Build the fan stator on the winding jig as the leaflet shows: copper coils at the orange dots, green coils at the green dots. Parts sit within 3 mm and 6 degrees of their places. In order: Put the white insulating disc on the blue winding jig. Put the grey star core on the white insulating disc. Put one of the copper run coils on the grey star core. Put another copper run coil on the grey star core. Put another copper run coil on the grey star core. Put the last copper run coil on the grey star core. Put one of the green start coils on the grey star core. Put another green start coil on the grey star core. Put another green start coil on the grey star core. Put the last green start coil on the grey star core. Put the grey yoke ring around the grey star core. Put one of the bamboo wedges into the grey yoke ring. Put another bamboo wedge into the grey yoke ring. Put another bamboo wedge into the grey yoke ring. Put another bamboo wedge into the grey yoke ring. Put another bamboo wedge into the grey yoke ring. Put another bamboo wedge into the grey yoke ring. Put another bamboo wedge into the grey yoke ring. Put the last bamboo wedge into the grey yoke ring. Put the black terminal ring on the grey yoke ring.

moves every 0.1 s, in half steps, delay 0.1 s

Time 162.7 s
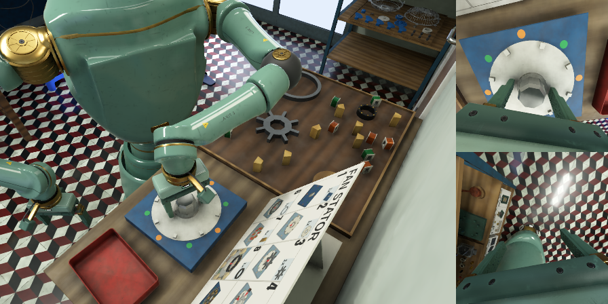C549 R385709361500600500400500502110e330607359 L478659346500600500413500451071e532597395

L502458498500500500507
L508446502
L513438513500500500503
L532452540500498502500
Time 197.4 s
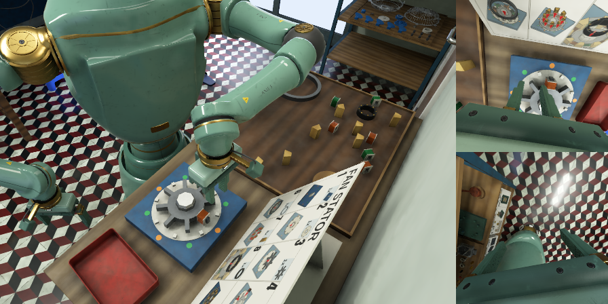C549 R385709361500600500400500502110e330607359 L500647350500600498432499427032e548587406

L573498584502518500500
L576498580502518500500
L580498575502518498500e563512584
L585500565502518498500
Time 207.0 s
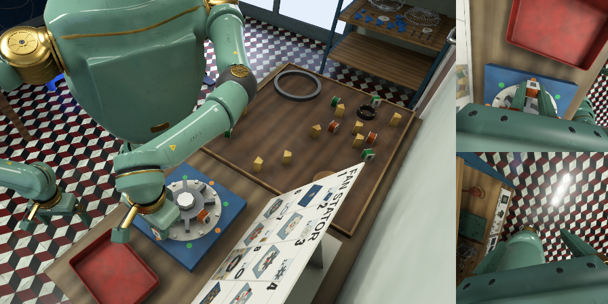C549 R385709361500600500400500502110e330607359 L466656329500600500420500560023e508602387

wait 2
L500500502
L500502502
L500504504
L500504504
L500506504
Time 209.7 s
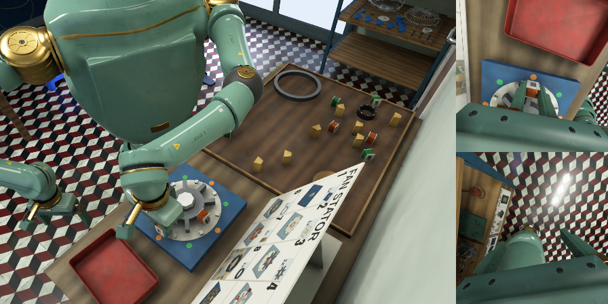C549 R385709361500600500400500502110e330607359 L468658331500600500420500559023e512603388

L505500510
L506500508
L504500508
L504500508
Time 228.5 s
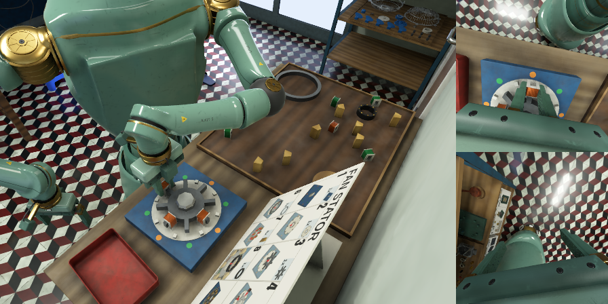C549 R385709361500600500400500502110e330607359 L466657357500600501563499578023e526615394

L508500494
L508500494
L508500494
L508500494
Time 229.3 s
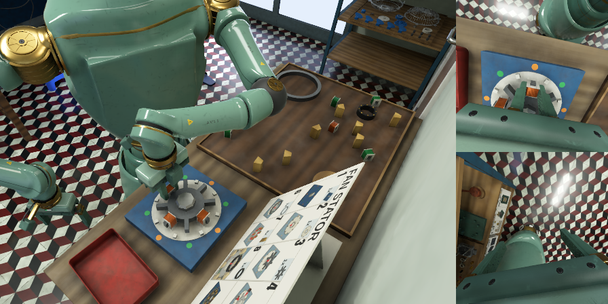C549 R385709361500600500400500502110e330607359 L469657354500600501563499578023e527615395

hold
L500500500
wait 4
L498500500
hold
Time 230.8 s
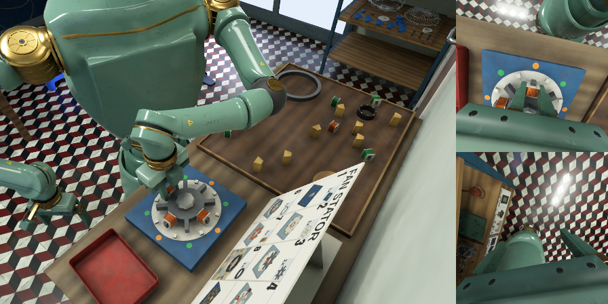C549 R385709361500600500400500502110e330607359 L469657354500600501563499578023e527615395

L496500498
hold
L498500500
L498500500
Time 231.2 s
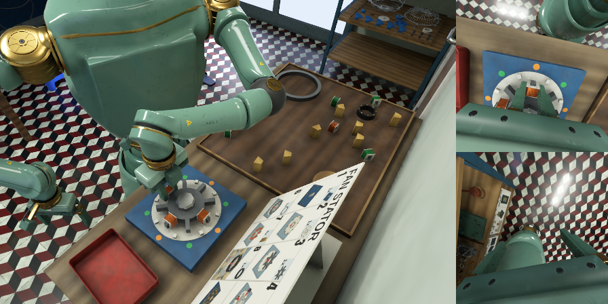C549 R385709361500600500400500502110e330607359 L468657354500600501563499578023e526615394

hold
hold
L500498500
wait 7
L500500500500500500515
L500500502500500500510
hold
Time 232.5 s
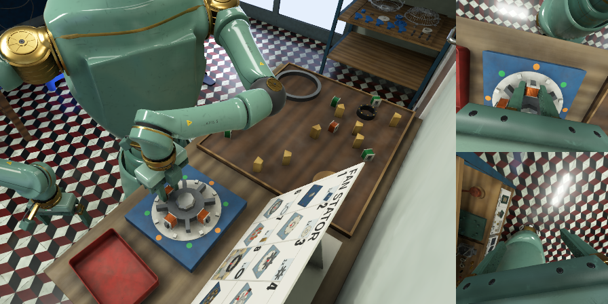C549 R385709361500600500400500502110e330607359 L468657354500600501563499578036e526615394

hold
L500498500
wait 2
L498498502
L498496502
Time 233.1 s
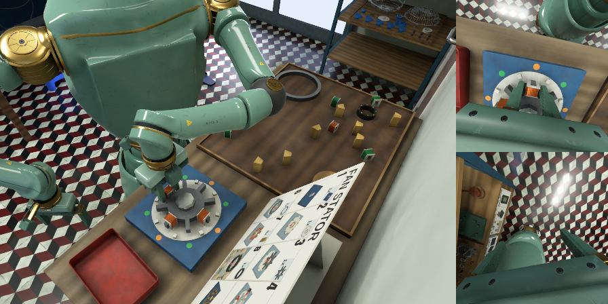C549 R385709361500600500400500502110e330607359 L468657354500600501563499578033e526615394

L500490500
L500484500
L500478500
L498474502
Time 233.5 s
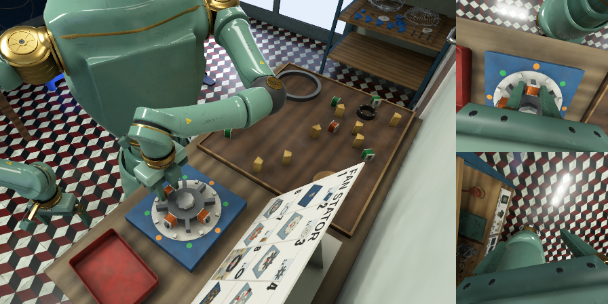C549 R385709361500600500400500502110e330607359 L468655354500600501563499578033e526612394

L498472502
L498472502
L500476500
L500480500
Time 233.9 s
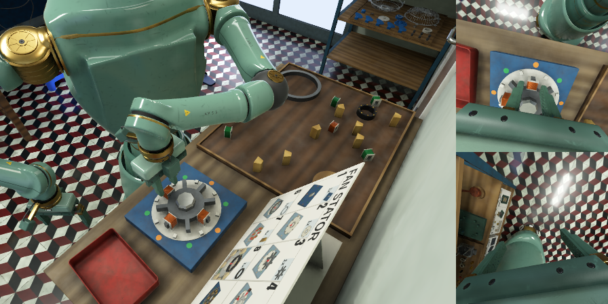C549 R385709361500600500400500502110e330607359 L468649354500600501563499578033e526607393

hold
L500496502
hold
hold
L508498504
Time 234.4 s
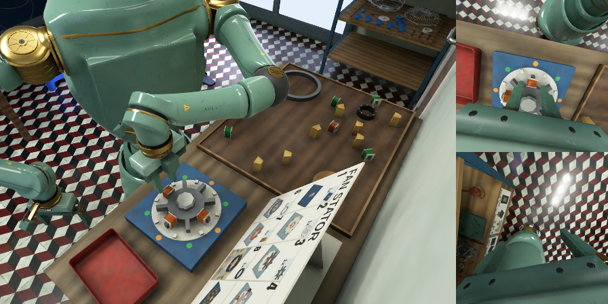C549 R385709361500600500400500502110e330607359 L468647354500600501563499578033e527606393

L518498509
L531498516
L543500522498502500504
L558498531e556506531
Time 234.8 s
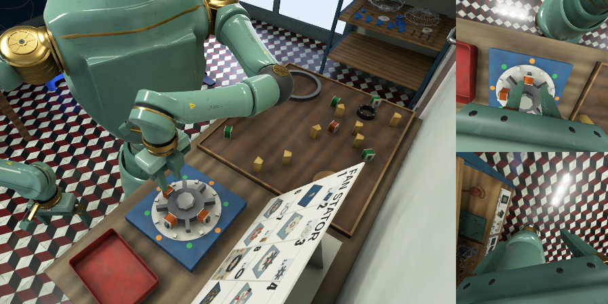C549 R385709361500600500400500502110e330607359 L471647356500600501563499578033e530606394

L570494538500502500497e564504540
L580492543e569500548
L584494547e573498554
L588496547502502498500e573500562
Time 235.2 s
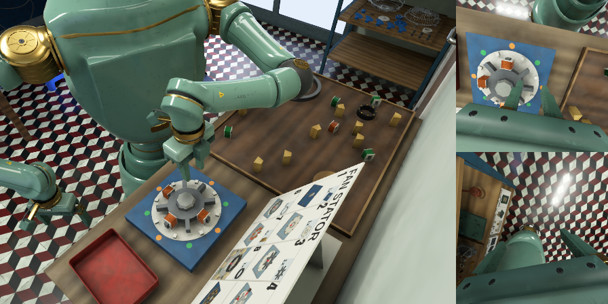C549 R385709361500600500400500502110e330607359 L485646363500600500564500577037e544607403

L592496545e568500568
L592494547502502498500e564500574
L589494549
L591496549502502500500
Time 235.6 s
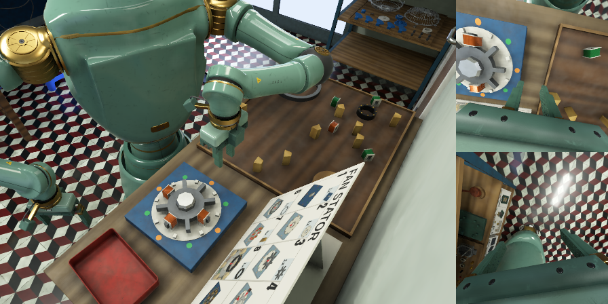C549 R385709361500600500400500502110e330607359 L504645373500600500565500576034e558607417

L593496549500502500500
L589496551500502500504
L587496553502502498500
L589498551502502498500e527504590
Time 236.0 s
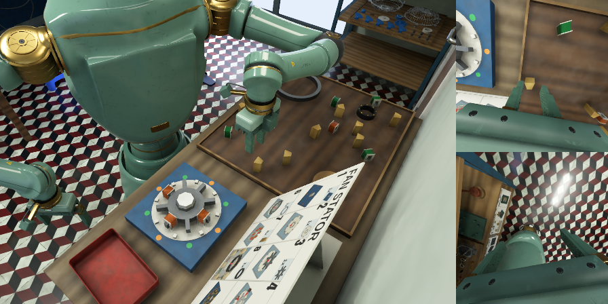C549 R385709361500600500400500502110e330607359 L525644385500600500566500575038e571607441

L593498549
L591498549500502500500
L589498551500504500500
L591500553
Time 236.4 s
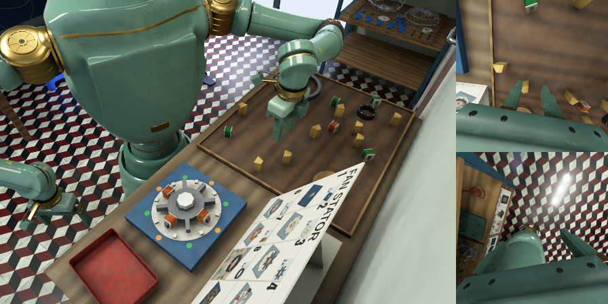C549 R385709361500600500400500502110e330607359 L542644394500600500567500574038e574608456

L593500553502502498503
L593500551
L591500549500502498497
L584498545
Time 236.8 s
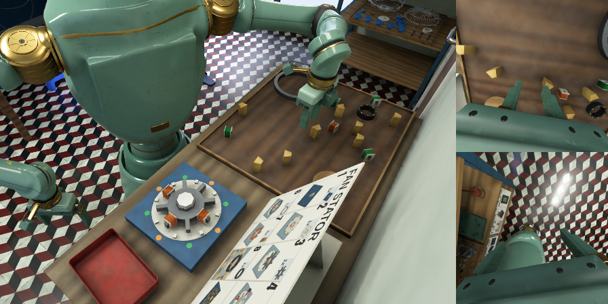C549 R385709361500600500400500502110e330607359 L564644406500600500569500573041e574605478

L574498538
L564500532
L557504527500502498500
L541516520
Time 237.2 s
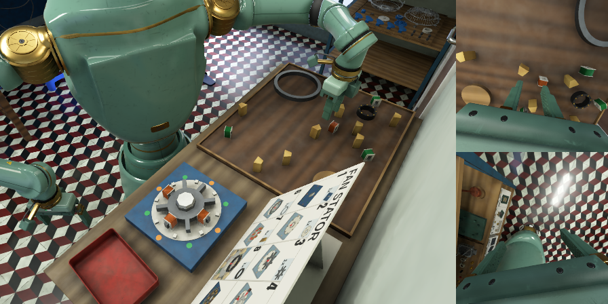C549 R385709361500600500400500502110e330607359 L578644413500600500569500572038e572602484

L523526511
L510532505500500500500
L504530502
L502522502
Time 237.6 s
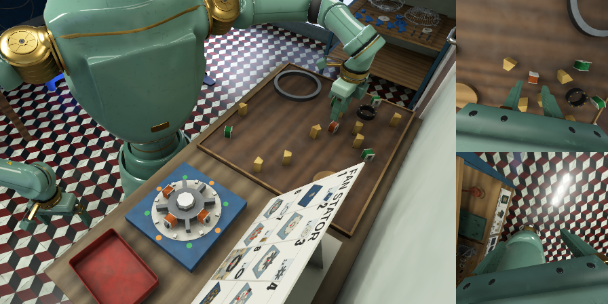C549 R385709361500600500400500502110e330607359 L584649416500600500570500572038e572602487

L500514502
L500506500
L498502500
hold
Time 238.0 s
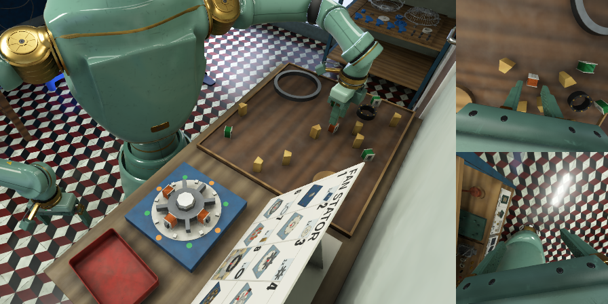C549 R385709361500600500400500502110e330607359 L584653416501600500570499572038e572603488

hold
hold
L500508504
L500516506
L502522504
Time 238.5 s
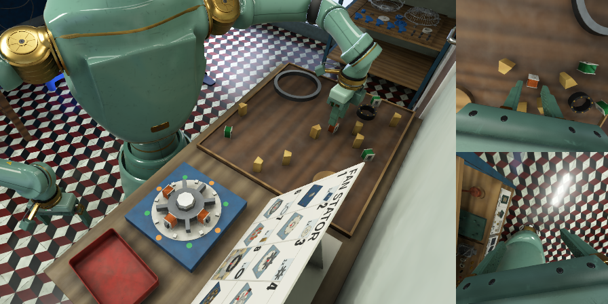C549 R385709361500600500400500502110e330607359 L584654417501600500570499572038e571602488

L502524502
L500524500
L498522500
L500520500
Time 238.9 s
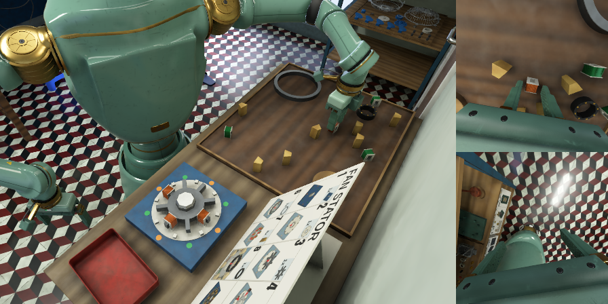C549 R385709361500600500400500502110e330607359 L584659417500600500570499572038e571603488

L500516500
L500510500
L500502500500500500500
hold
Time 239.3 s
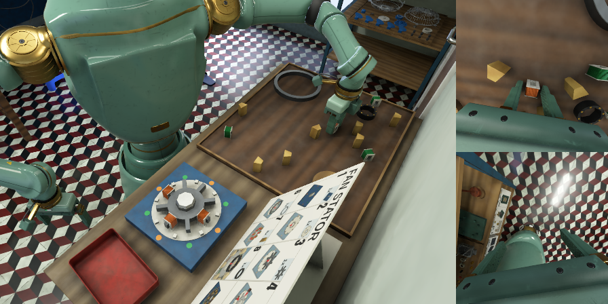C549 R385709361500600500400500502110e330607359 L584662417500600500570499572038e571604488

L500498500500500500493
hold
hold
hold
L500498500500500500491
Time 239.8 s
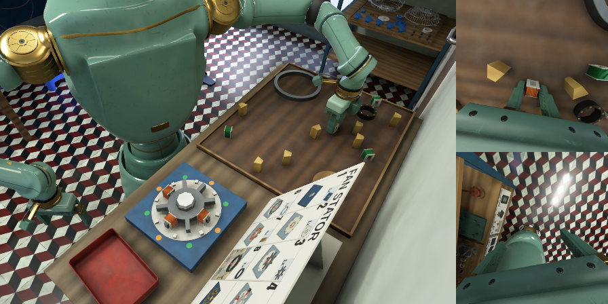C549 R385709361500600500400500502110e330607359 L584662417500600500570499572031e571604488

hold
hold
L498500500500500500490
L498500500500500500490
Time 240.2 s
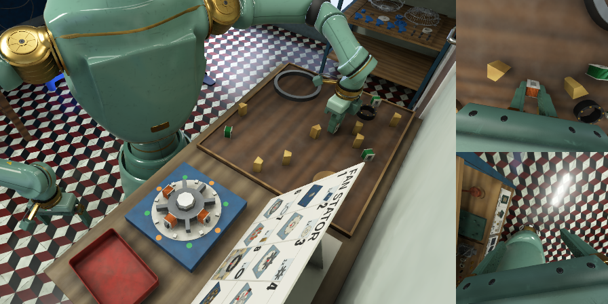C549 R385709361500600500400500502110e330607359 L584662417500600501570499572024e571604488

L500500502500500500490
hold
hold
hold
